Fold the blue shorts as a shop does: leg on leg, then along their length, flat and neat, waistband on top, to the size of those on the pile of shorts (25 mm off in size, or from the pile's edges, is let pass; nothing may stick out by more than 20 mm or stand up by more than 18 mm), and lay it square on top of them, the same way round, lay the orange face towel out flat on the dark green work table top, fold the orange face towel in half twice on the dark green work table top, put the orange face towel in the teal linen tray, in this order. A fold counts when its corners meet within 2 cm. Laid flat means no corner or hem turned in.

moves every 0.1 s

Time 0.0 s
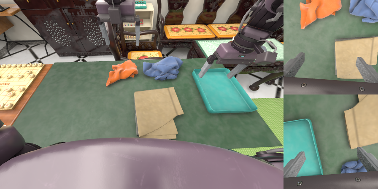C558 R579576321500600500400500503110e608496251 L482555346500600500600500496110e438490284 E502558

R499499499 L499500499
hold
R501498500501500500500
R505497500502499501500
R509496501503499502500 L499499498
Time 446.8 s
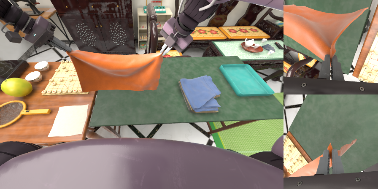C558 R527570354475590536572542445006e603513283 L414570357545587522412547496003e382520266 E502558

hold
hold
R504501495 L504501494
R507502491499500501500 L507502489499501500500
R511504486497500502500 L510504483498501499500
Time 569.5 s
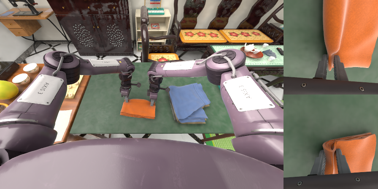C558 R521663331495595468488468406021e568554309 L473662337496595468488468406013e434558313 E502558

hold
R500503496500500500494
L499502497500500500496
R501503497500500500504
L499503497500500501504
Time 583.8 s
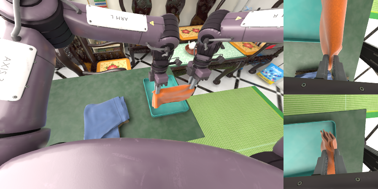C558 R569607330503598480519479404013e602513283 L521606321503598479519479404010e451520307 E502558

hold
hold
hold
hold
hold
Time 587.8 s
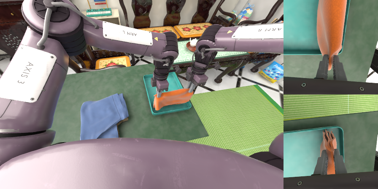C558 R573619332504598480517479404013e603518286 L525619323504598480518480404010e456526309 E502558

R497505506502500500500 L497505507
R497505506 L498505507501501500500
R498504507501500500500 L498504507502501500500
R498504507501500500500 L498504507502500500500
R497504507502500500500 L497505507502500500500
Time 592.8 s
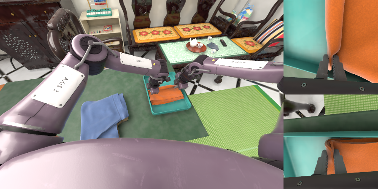C558 R566648363495596529517529406012e608544290 L519649354495596528517529406009e462545312 E502558

R500504498498500499507 L499503499498500500507
R501504498497500499500 L499502499497500500500
R501504499495500499506 L499503499496500499513
R500503499493500498500 L498503499494500499500
R499502501492500498509 L498503500492500499506
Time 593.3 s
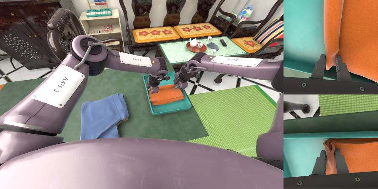C558 R566649363496597522518522404022e605544293 L519649354496597522517522404022e462546313 E502558

R499504501491500498500 L498504500490500499500
R499504500491500498506 L499503500490500498505
R499503500490500498500 L498503501491500498500
R499503499490500498505 L498503501491500498505
R499503499491500498500 L498503501491500499500
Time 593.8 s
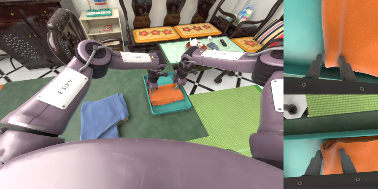C558 R566650364499600506518506402036e595545300 L519650355499600506518506402035e464549312 E502558

R499503499491500498505 L498504501492500499505
R500503500492500498500 L498504502493500499500
R499503501493500498505 L498503502493500498505
R499502502494500499500 L498503502494500499500
R499502502495500499500 L498503501496500499500
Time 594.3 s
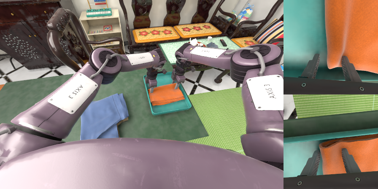C558 R566651365502600491518491402046e582548306 L519651356502600491518490402046e472554309 E502558

R499501502 L498502502
R498501502 L497502502500500500500
R499501502 L498501502
R499501502 L498501501
L498501501
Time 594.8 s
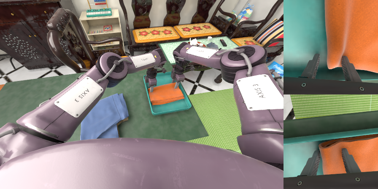C558 R566651366502599487518487402046e577550308 L519651358503599487518487402046e475556308 E502558

hold
hold
hold
R498499499 L498499499
R498495499 L498496499
R498491499 L498492499
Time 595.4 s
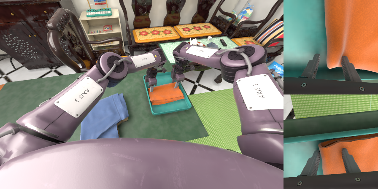C558 R566650366503599488518487402046e577549307 L519650358502599488517487402046e475555307 E502558

R498488499 L498488498
R499486498 L498485497
R500485496 L498485496
R501486494 L498487494
R501488491501500500497 L499489490500500500497
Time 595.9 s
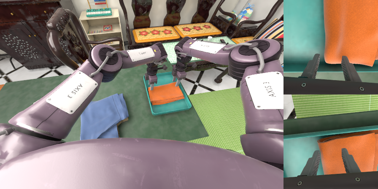C558 R566643366502599488518488402046e580545306 L519643357502599488518488402046e472550309 E502558

R502490487502500500500 L500491486501500500507
R504491483503500501504 L501492482503500501504
R505492479503500501500 L502492478504500501500
R505493477503500500500 L502493476503500500500
R504494477503500500497e523492485 L501494476503500500504
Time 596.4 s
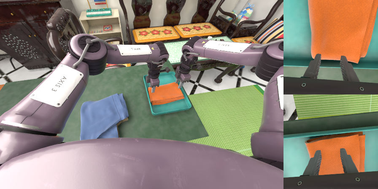C558 R568639358502600493518493402040e595540298 L520640349501600493518493402040e461545312 E502558

R505495477503500501494 L501494476503500500504
R505494477503500501500 L502494476503500501500
R504494478503500501500 L503493478503500501500
R503495481502500500500 L503495482503500500500
R503496486502500500500 L502497487502500500500
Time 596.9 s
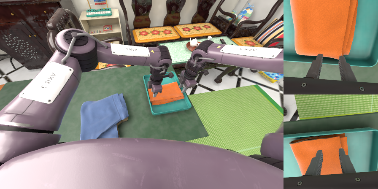C558 R571636345500600499518499402034e608537289 L521636337500600500518500402034e455542313 E502558

R501497493 L500498493
R500499498500500500503 L499499497500500500503
hold
hold
R499499498
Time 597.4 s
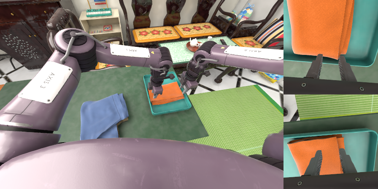C558 R571636344500600500518500402037e609537287 L522636335500600500518500402034e455542313 E502558

R499499498500500500495 L500499499500500500503
L500499499500500500495
L499499499
R499499499500500500505
L498499499500500500506
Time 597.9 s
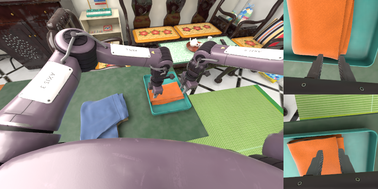C558 R571636344500600500518500402032e609537287 L522636335500600500518500402032e456542313 E502558

hold
L499500498
R500502498 L499503497
R500506496 L499506495501500500500
R501511494500500500503 L499510493502500500500
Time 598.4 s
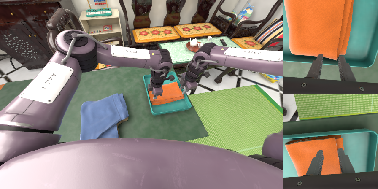C558 R571638343500600500518500402035e610537287 L522638334500600501518501402032e455543313 E502558

R502513494500500500497 L499513492503500500505e503504500
R503514494 L499515492503500500500
R503513494 L499515492503500500497
R502512495 L498513494
R500510497 L498510496501500501500
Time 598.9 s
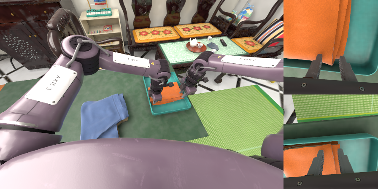C558 R573646340500600500518500402029e611541287 L522646331499600505518505402034e456546313 E502558

R499509499 L499510498502500501500
R499508499 L500509498
R500507498 L500507499
R499505498499500500500 L499505499
R499503498 L499504499
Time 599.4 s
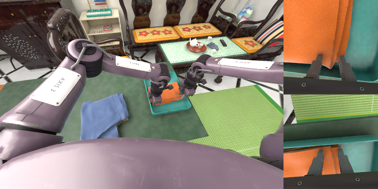C558 R573650340500600499518499402029e610543288 L522650330499600507518507402034e457549313 E502558

R499503499499500499500 L499503499
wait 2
L499501499500500500497
L499501499500500500496
L499501499500500500509
hold
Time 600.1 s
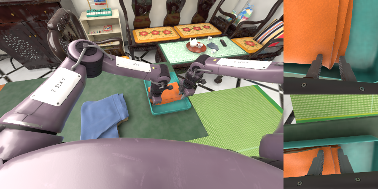C558 R573650341501600499518499402029e610544289 L522651331499600508518508402034e458549313 E502558

hold
hold
hold
R499501498499500500496 L498501499499500500496
R499501499
R499501500500500500494 L498501500500500500494
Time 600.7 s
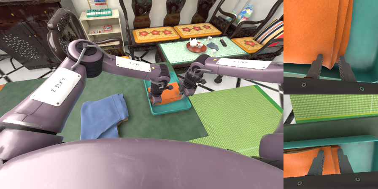C558 R573650341500600498518498402028e609544289 L522651330499600507518507402033e457549313 E502558

R500500500500500500504 L498501501
R500501500499500500505 L498500502
R500501500499500500504 L498500502500500500494
R499501500499500499507 L498500502
R499501501500500499505 L499501502500500500494
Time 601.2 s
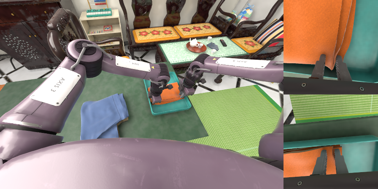C558 R573650342500600498518498402016e609544289 L522651332499600508518508402022e457549313 E502558

R499502501 L498501502
R499502501500500500505 L498501501500500500494
R499501501
R499502501499500500504 L499501501500500500497
R499502501 L499501502
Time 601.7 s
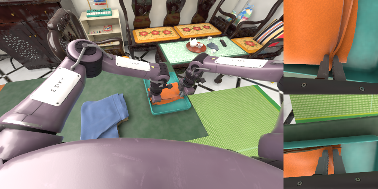C558 R573650343500600497518497402010e608544291 L522651333499600508518508402007e457549314 E502558

R499502501500500500504 L499502502500500500497
R499502502 L498501502
R499502502 L498501502
R499502502500500499500 L498501502
R499503502e493499506
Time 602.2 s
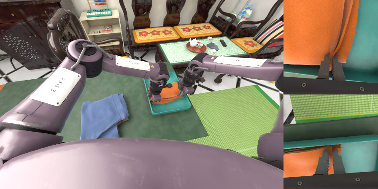C558 R573650344501600497518497402009e607544291 L521651334499600508518508402005e457549314 E502558

R499503501 L498501501500500501504
hold
hold
hold
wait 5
R499501499 L499500499
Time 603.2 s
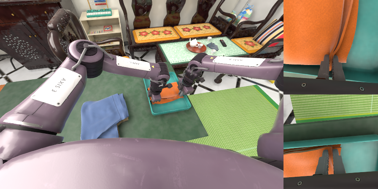C558 R573650344501600497518497402009e606543292 L521651334498600508518509402006e458549314 E502558

R499500499 L498499499501500500500
R499499499501500500504 L498497500
R499498499 L499496500
R500497499502500500500 L499496499501500500500
R500496498502500501504 L499496498
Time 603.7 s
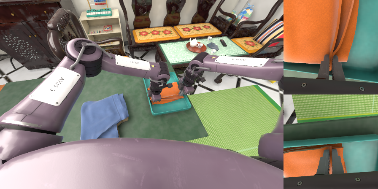C558 R573649344501600499518499402005e608543290 L521650334498600510518510402005e457548313 E502558

R500496498504500501500 L499496499503500500500
R500496498507500501504 L500496499505500501500
R500495498510501502500 L500495499507500501500
R499495498511500502500 L500495498508500501500
R499495499511500502500e516509482 L499496499508500501500
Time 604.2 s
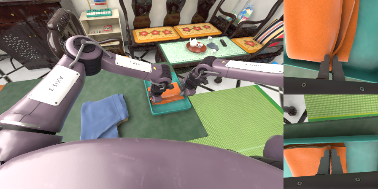C558 R573647343497599515518515403003e615542283 L521647334497598521517521404005e458547313 E502558

R499495500511500502500 L499496499508500502500
R499496499511500502500 L500496499508500502500
R499495498511500502500 L500496499509500501500
R499496498511500502500 L499496499508500501500
R499496498510500502500 L499497498507500501500
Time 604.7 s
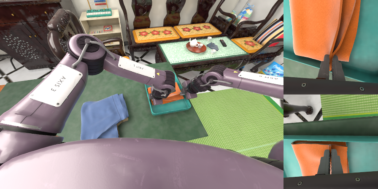C558 R573645343494594534517535408003e623546272 L522646334494594535517535408005e461545312 E502558

R499497497508500501500 L500498498506500501500
R499498497506500501500 L500499498506500501500
R499499497506500501500 L500499498505500501500e510498497
R500499496506500501500 L500499497504500501500
R500499496505500501500 L500498497504500501500
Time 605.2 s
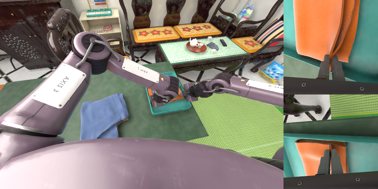C558 R573644342492589545516546413003e627548264 L522645333492590543516544412005e465543311 E502558

R499499496505500501500 L500498497505500501500
R499500496505500501500 L500500497505500501500
R499500496505500501500 L500500497505500501500
R500499496506500501500 L500500497504500500500
R500499496506500501500 L500500497504500500500
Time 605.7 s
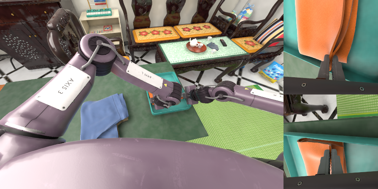C558 R573644340490584554515554417003e629550257 L522645332491586551515551416005e469544310 E502558

R500499496504500501500 L500499498504500501500
R500499498503500500500 L500499498503500501500
hold
R499499499
hold
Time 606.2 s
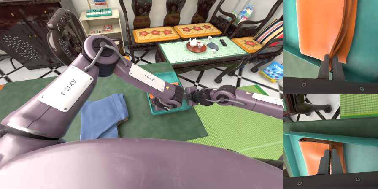C558 R573644340490582556515557419003e630551254 L523645331490584553515554417005e471544309 E502558

hold
R500499498
L500500498501500500500
R499500496501500500500
R499500495 L500500498501500500500
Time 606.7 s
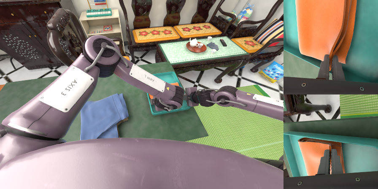C558 R573644339490582557515558420003e630551253 L523645331490584554515555418005e472545309 E502558

R500501495501500500500 L500500498501500500500
R500501496 L500501498502500500500
R500501495501500500500 L500501498
R500500495502500500500 L499501497501500500500
R500500495 L499500497501500500500
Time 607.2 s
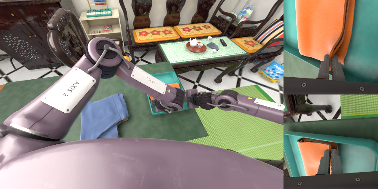C558 R574645337490581558515559421003e631552250 L523646331490583555515556419005e473545309 E502558

R500500495 L500500497
R500501497501500500500 L500502498501500500500
R500502499 L499503499
R500503500 L499503499
R499503500 L499503500
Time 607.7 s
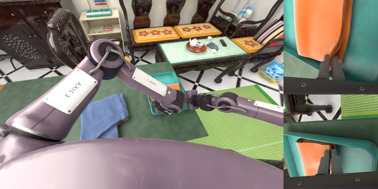C558 R574647336490580559515560421003e631552250 L524647330490582556515557419005e474546308 E502558

R498503499 L499502500
Re500504500 L499501499
R499500500
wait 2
R499499499 L499500499
hold
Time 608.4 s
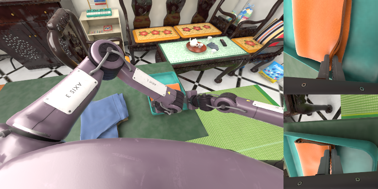C558 R574647336490580559515560421003e631553250 L523648330490582556515557419005e474547308 E502558

L500499498
L500499497
L500500497
R499500500500500500514 L500500497500500500514
R499500500500500500506 L499499498500500500504
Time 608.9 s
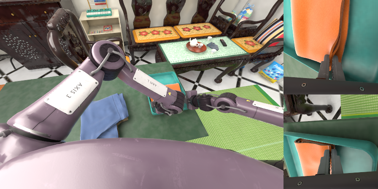C558 R574647336490580559515560421003e631553250 L524648329490582556515557419005e475547308 E502558

R499499499
hold
L499499499501500500509
R499499499500500500497
L499500499500500500500
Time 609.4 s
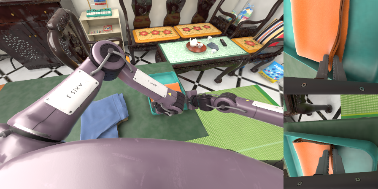C558 R574647336490580559515560421008e631553250 L524648329490582557515558420009e475547308 E502558

hold
hold
hold
hold
R500498499 L499499498499500500500
R500496499499500500500 L499498496497500499500
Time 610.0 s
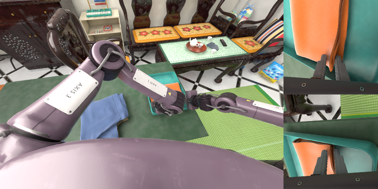C558 R574647336490580559514560421014e631553250 L524648329490583555515556419017e475547308 E502558

R500495498497500500500 L500498494495500499500
R499494496496500499500 L500499493494500499500
R499493496496500499500 L499499493494500499500
R500493497495500499500 L499498492493500499500
R500493497493500499500 L500497493493500498500
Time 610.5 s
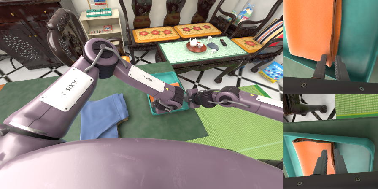C558 R574644335491585552515553416014e631552251 L524647325492589545516546413017e471547310 E502558

R500493498491500498500 L499496493493500498500
R499493499490500498500 L499495494492500499500e491495502
R499493499490500498500e494493521 L499493497491500499500
R500493499489500497500 L499491500491500498500
R499493501488500497500 L498490502490500498500
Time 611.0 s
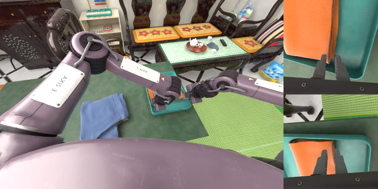C558 R574640335494594534517535408014e628548260 L524644324495595530517531406017e464543312 E502558

R499494502488500498500 L496491503490500498500
R499493503488500498500 L497489504490500498500
R499493502488500497500 L498489503490500498500
R499493501489500497500 L497489503490500498500e491493501
R499492501489500498500 L497489503490500498500e494489500
